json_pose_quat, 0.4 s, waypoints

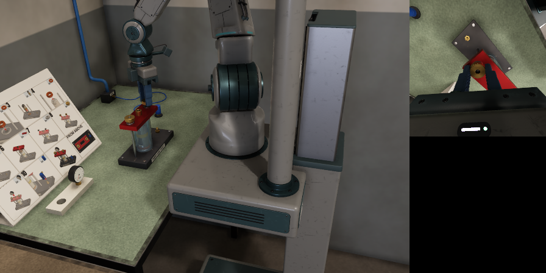R 395 -142 167, 1 1 -100, -80 60 -1, 27. Base. Camera -163 836 671, 30 -81 -50, -94 -32 -5
{"arm": {"position": [0.395, -0.142, 0.167], "rotation": [0.007, -0.448, 0.894, 0.000], "gripper": 0.027}, "base": [0.000, 0.000, 0.000]}

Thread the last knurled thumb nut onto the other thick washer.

{"arm": {"position": [0.394, -0.142, 0.167], "rotation": [0.006, -0.448, 0.894, -0.002], "gripper": 0.041}}
